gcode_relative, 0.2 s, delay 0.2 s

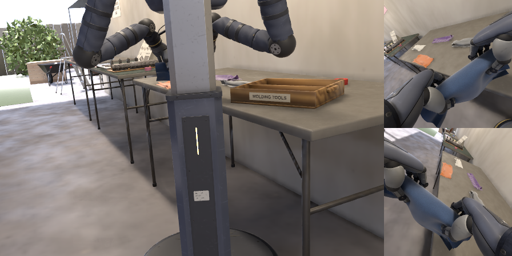R 412 -14 933, -2 21 -98, 99 11 0, 17, tips 17 33 123, 21 67 125, 4 64 124, -12 62 122, -27 63 109. L 421 110 934, -5 -20 -98, -97 24 0, 21, tips 16 -30 124, 21 -67 126, 4 -64 125, -13 -61 122, -27 -62 110. Base. Camera -1204 -40 1086, 97 5 -25, 3 -100 -8

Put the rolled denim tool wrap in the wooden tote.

T1 G91 G1 X0.0 Y0.0 Z0.0 A0.0 B0.0 C0.0 S2.8
T2 G91 G1 X0.0 Y0.0 Z0.0 A0.0 B0.0 C0.0 S5.8
M100 (base) 0.0 0.0 -0.8
